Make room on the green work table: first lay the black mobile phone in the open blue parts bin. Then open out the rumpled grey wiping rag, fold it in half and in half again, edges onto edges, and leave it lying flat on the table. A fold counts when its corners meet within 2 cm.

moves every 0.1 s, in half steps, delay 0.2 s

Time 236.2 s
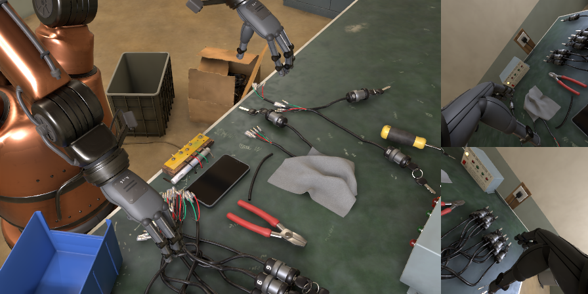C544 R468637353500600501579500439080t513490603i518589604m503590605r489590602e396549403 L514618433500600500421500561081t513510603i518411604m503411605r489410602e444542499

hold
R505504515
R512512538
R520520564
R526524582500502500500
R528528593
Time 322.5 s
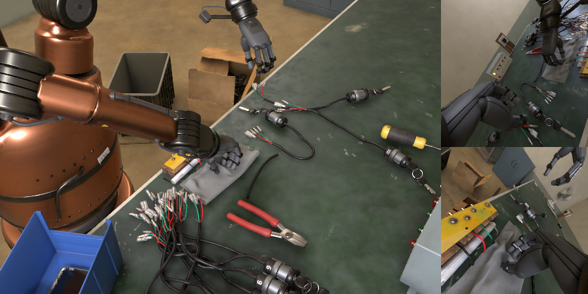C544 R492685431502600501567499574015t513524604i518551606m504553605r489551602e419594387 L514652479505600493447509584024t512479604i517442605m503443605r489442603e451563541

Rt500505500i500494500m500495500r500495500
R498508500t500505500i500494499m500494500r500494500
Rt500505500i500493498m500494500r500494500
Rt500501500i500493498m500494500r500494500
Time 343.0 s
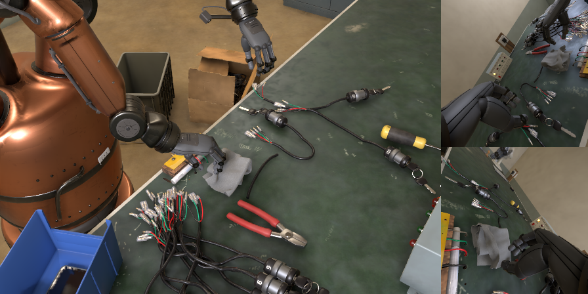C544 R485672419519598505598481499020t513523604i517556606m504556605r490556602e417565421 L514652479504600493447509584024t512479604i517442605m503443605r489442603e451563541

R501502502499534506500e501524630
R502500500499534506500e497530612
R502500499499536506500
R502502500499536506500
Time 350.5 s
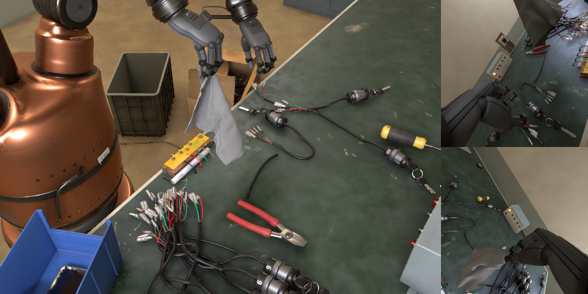C544 R489612423500600500592500461000t511534606i515544606m504542606r489538602e393543422 L514652479504600493447509584024t512479604i517442605m503443605r489442603e451563541

hold
hold
hold
hold
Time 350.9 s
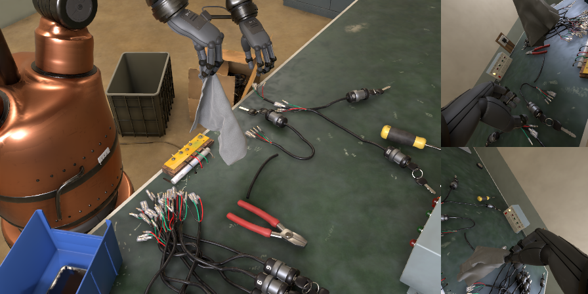C544 R489612423500600500592500461000t511534606i515544606m504542606r489538602e393543422 L514652479504600493447509584024t512479604i517442605m503443605r489442603e451563541

hold
hold
hold
hold
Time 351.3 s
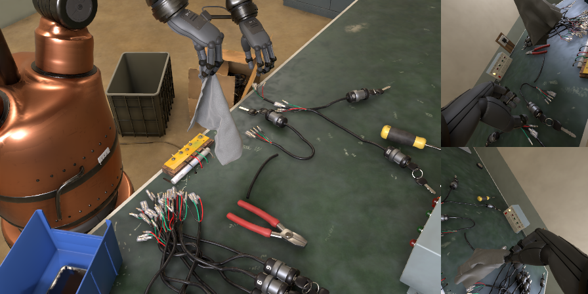C544 R489612423500600500592500461000t511534606i515544606m504542606r489538602e393543422 L514652479504600493447509584024t512479604i517442605m503443605r489442603e451563541

hold
hold
hold
hold
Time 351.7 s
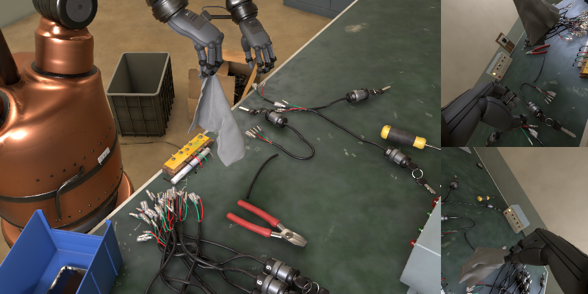C544 R489612423500600500592500461000t511534606i515544606m504542606r489538602e393543422 L514652479504600493447509584024t512479604i517442605m503443605r489442603e451563541

hold
hold
hold
hold
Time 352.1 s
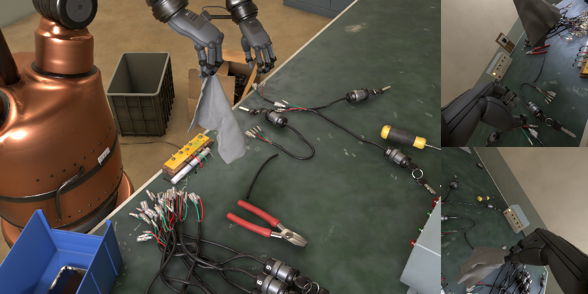C544 R489612423500600500592500461000t511534606i515544606m504542606r489538602e393543422 L514652479504600493447509584024t512479604i517442605m503443605r489442603e451563541

hold
hold
hold
hold
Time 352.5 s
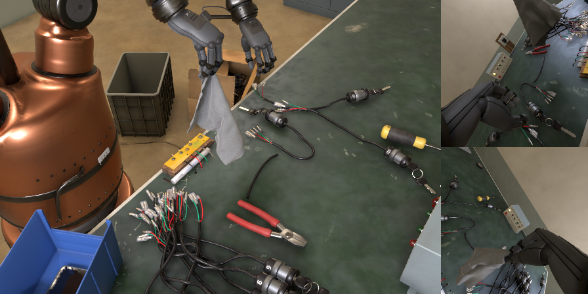C544 R489612423500600500592500461000t511534606i515544606m504542606r489538602e393543422 L514652479504600493447509584024t512479604i517442605m503443605r489442603e451563541

hold
hold
hold
hold
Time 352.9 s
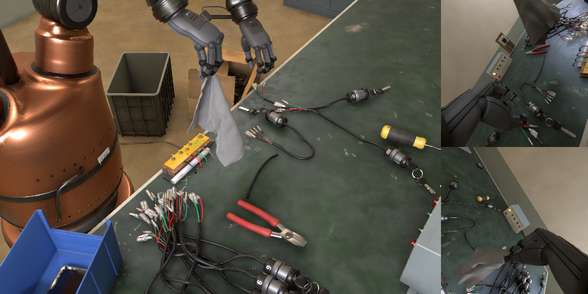C544 R489612423500600500592500461000t511534606i515544606m504542606r489538602e393543422 L514652479504600493447509584024t512479604i517442605m503443605r489442603e451563541

hold
hold
hold
hold
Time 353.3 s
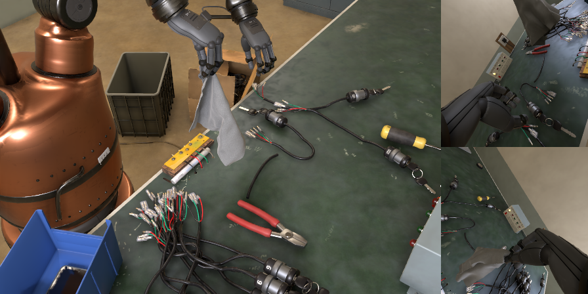C544 R489612423500600500592500461000t511534606i515544606m504542606r489538602e393543422 L514652479504600493447509584024t512479604i517442605m503443605r489442603e451563541

hold
hold
hold
hold
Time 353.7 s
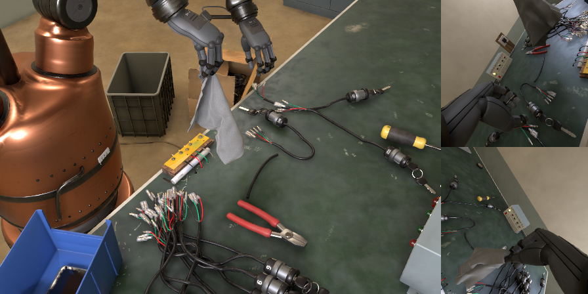C544 R489612423500600500592500461000t511534606i515544606m504542606r489538602e393543422 L514652479504600493447509584024t512479604i517442605m503443605r489442603e451563541

hold
hold
hold
hold
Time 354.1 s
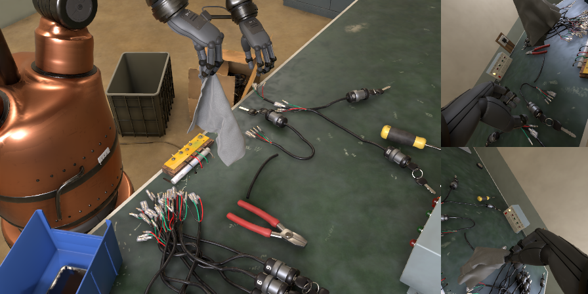C544 R489612423500600500592500461000t511534606i515544606m504542606r489538602e393543422 L514652479504600493447509584024t512479604i517442605m503443605r489442603e451563541

hold
hold
hold
hold
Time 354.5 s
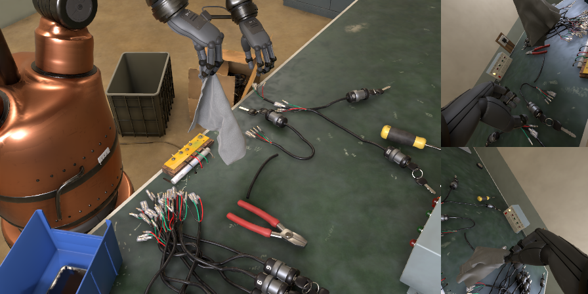C544 R489612423500600500592500461000t511534606i515544606m504542606r489538602e393543422 L514652479504600493447509584024t512479604i517442605m503442605r489442603e451563541

hold
hold
hold
hold
